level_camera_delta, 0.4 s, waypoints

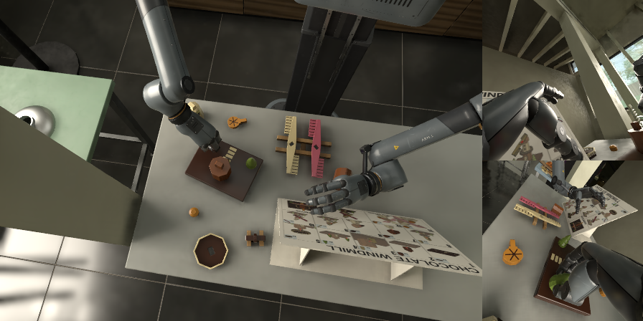R -117 902 355, 3 100 -3, 80 -4 -60, 17, tips 17 27 123, 25 61 125, 6 60 124, -14 43 56. L 165 805 175, -93 34 -14, 27 89 37, 96, tips 17 13 122, 29 -106 123, 6 -107 125, -18 -107 121. Base. Camera 957, -2 95 31, 100 2 0

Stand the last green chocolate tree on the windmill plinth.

R500508500500500500485t502513497i499491497m500497499r500500500 L500500500m500500500 B500500500
